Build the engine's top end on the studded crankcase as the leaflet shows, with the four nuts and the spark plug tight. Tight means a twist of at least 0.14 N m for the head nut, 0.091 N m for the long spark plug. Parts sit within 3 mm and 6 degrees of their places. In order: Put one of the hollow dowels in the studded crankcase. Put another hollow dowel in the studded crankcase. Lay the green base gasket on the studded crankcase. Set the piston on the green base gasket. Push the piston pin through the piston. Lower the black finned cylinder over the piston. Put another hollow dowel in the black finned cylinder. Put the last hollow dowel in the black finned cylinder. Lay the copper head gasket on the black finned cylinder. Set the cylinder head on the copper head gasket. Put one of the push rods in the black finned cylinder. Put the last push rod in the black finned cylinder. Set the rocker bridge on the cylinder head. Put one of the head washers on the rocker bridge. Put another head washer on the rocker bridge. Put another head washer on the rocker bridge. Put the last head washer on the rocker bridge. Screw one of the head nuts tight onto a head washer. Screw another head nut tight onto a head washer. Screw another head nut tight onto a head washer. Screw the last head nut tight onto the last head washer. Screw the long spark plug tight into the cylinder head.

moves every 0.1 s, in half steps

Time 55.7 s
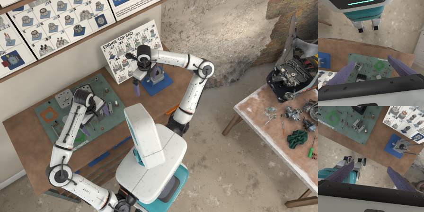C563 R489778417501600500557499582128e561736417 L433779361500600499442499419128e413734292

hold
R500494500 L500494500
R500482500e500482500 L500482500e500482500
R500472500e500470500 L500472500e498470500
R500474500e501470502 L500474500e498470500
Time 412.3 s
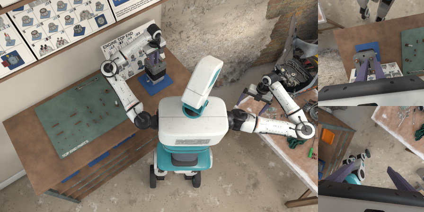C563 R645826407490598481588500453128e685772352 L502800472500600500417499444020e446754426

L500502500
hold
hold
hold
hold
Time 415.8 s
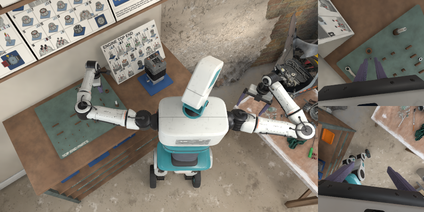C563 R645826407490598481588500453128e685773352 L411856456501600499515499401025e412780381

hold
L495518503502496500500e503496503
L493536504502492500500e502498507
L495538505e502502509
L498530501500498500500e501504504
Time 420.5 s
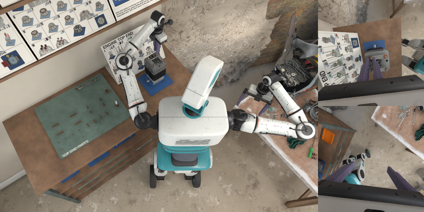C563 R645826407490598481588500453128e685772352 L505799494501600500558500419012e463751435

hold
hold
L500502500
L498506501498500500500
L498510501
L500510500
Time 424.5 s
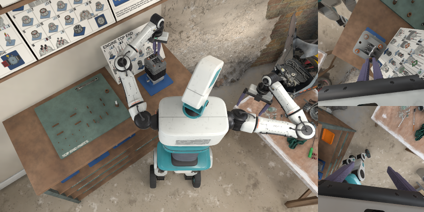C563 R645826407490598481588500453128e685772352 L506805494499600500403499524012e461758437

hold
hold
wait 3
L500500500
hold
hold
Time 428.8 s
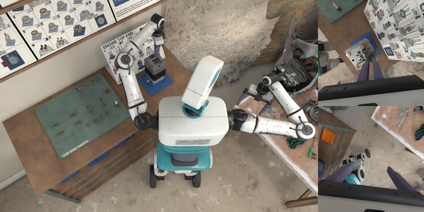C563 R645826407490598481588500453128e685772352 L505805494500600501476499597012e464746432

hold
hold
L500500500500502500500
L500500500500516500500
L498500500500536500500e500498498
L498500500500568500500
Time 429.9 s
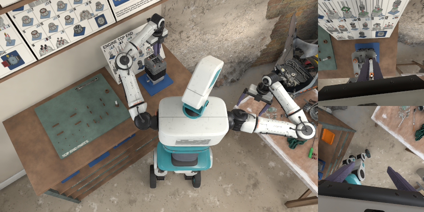C563 R645826407490598481588500453128e685772352 L505805494501600501582499558012e463749434

L498500500500610498500
L500500500500610500500
L500500500500608500500
L500500500500608500500e498504500
L500500500500610498500
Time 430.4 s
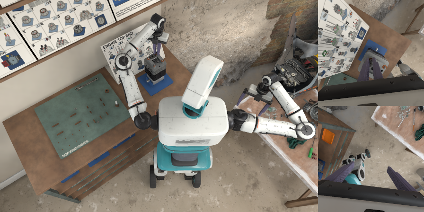C563 R645826407490598481588500453128e685772352 L505805494501600500592499460012e462752435

L500500500500610498500
L502500500500610500500
L502500500500608500500
L502500500500608498500
L502500500500610498500
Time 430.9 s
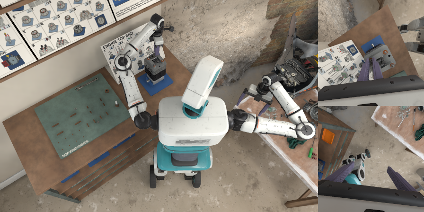C563 R645826407490598481588500453128e685772352 L505805495501600499513499401012e462754436

L500500500500610500500
L500500500500610500500
L500500500500610500500e498502500
L500500500500608500500
L500500500500608500500
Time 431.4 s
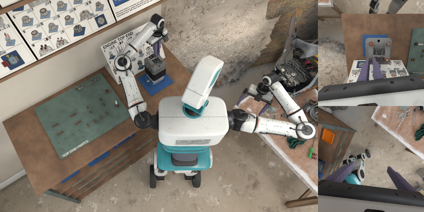C563 R645826407490598481588500453128e685772352 L506805494499600499422499438012e461756436

L500500500500610500500
L500500500500610500500
L500500500500604500500
L500500500500580500500
L500500500500550500514
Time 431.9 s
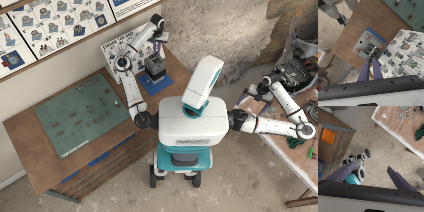C563 R645826407490598481588500453128e685772352 L506805494499600500402499521012e461758437

L500500500500524500506
hold
hold
hold
hold
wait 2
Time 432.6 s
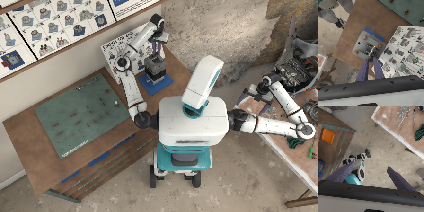C563 R645826407490598481588500453128e685772352 L506805494499600500404499527018e462758437

L500498500500484500500
L500498500500464500500
L500500500500432500500
L500500500500406500500e499490496
L500500500500394500500
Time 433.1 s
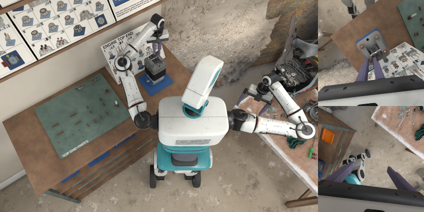C563 R645826407490598481588500453128e685772352 L506805494499600499405499470018e462757437

L500502500500390500500
L500502500500390500500
L500500500500392498500
L500500500500392498500
L498500500500390500500
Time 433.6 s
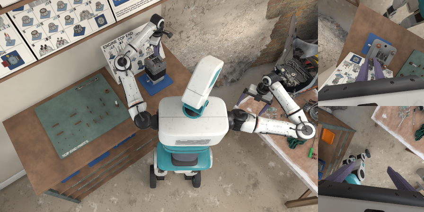C563 R645826407490598481588500453128e685772352 L505805495500600499476499403018e461756436

L500500500500390500500e501486494
L502500500500390500500
L500498500500392500500
L500500500500392500500
L498500500500390500500
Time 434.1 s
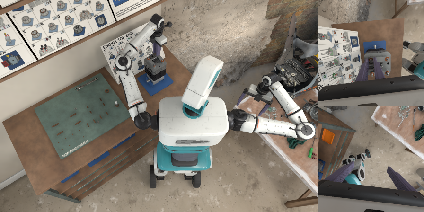C563 R645826407490598481588500453128e685772352 L505805495501600499571499430018e462753435

L500500500500390500500
L500500500500392500500
L500500500500392500500
L500500500500390500500e501484494
L500500500500390500500
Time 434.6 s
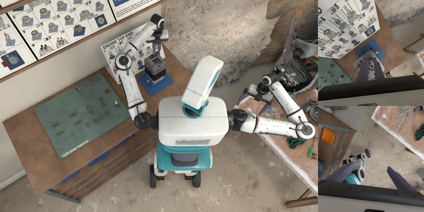C563 R645826407490598481588500453128e685772352 L504805494501600501597499525018e462751434

L500500500500392500500
L500502500500392500500
L500500500500390500500
L500498500500390500500
L500498500500392500500
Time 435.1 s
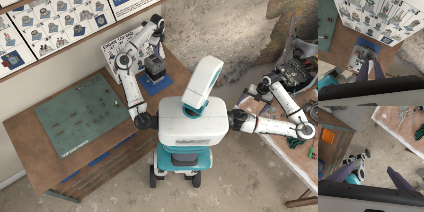C563 R645826407490598481588500453128e685772352 L505805494500600501528499596018e463748433

L500500500500396500500
L500500500500420500500
L500500500498448500500e507488496
L500500500498476500500
hold
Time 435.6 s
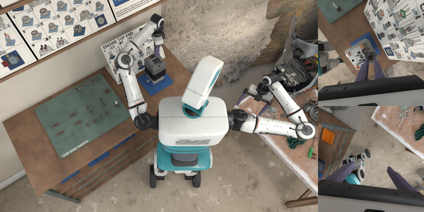C563 R645826407490598481588500453128e685772352 L505805494500600500476499597018e464745432

L500500500500500500500
L500500500500500500482
hold
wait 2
L500500500500502500500
L500500500502516500500
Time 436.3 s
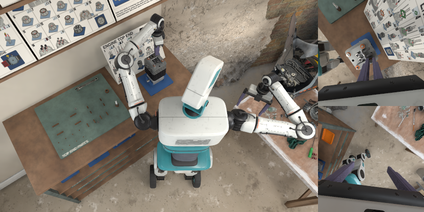C563 R645826407490598481588500453128e685772352 L505805494500600500476500597012e464745432

L500500500502536500500
L500500500500568500500
L500500500500594500500
L500500500500606500500
L500502500500610500500
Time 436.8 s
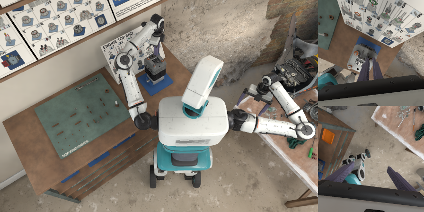C563 R645826407490598481588500453128e685772352 L505805494500600501543499590012e463748433

L500502500500610500500
L500502500500608500500
L500500500500608500500
L500500500500610500500
L500500500500610500500
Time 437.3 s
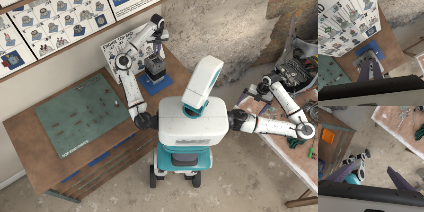C563 R645826407490598481588500453128e685772352 L505805494501600500600499510012e462751434

L500502500500608498500
L498502500500608500500e498504501
L498502500500610500500
L498500500500610500500
L500500500500608500500
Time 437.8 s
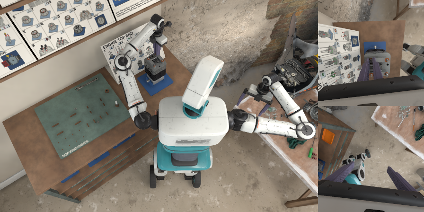C563 R645826407490598481588500453128e685772352 L505805495501600500560499420012e461753435

L500500500500608500500
L500500500500610500500
L500500500500610500500
L498500500500608500500
L498500500500608500500
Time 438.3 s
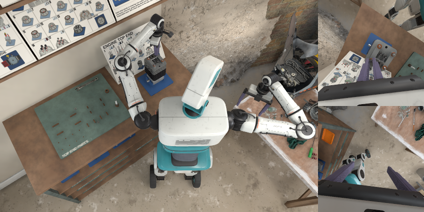C563 R645826407490598481588500453128e685772352 L506805495500600499462499407012e461756436

L498500500500610500500e500500500
L498500500500610500500
L500500500500608500500
L500498500500608500500
L500498500500604500500
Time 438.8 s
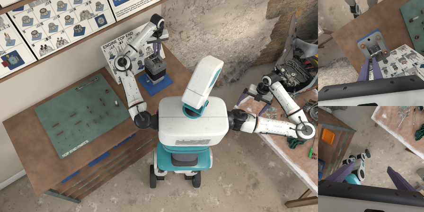C563 R645826407490598481588500453128e685772352 L506805494499600499401499484012e461758437

L500498500502580500500
L500500500502552500514
L500500500500526500506
hold
hold
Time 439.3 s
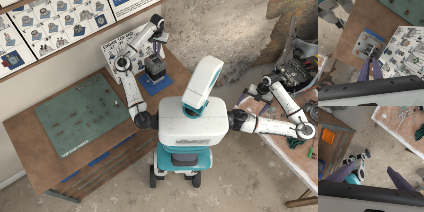C563 R645826407490598481588500453128e685772352 L506805494499600500404499528012e461758437

hold
hold
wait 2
L500500500500484500500
L500500500500462500500
L500500500500432500500
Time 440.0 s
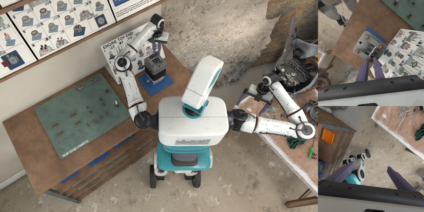C563 R645826407490598481588500453128e685772352 L506805494499600499401499514018e461758437

L500500502500406500500
L500500502500394500500
L500500500500390500500e499488496
L500500500500390500500
L500500500500392500500
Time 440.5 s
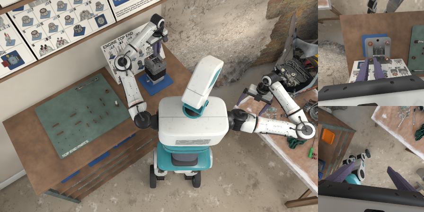C563 R645826407490598481588500453128e685772352 L505805495500600499432499427018e462756436

L500500500500392500500
L500500500500390500500
L500500500500390500500
L500500500500392500500
L500500500500392500500e500488494
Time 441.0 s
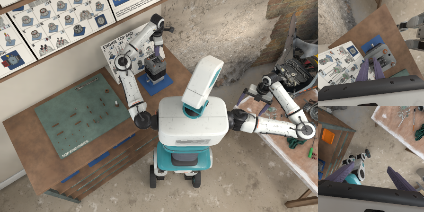C563 R645826407490598481588500453128e685772352 L505805495501600499527499404018e462755436

L500500500500390500500
L500500500500390500500
L500500500500392500500
L500500500500392500500
L500500500500390500500
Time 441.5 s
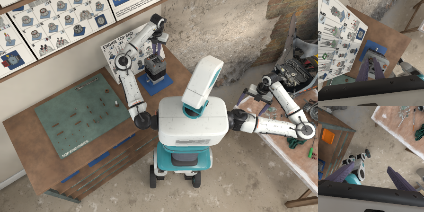C563 R645826407490598481588500453128e685772352 L504805494501600500597499474018e462752435

L500500500500390500500
L500500500500392500500e501484494
L500500500500392500500
L500500500500390502500
L500502500500390502500
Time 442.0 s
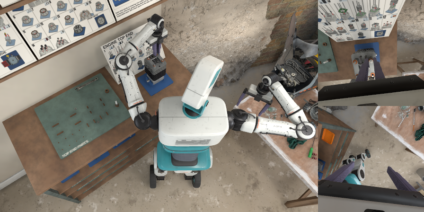C563 R645826407490598481588500453128e685772352 L505805494501600501572499569018e462749434

L500500500500390500500
L500500500500392500500
L500500500500396500500
L502500500500420500500
L500500500500450500500
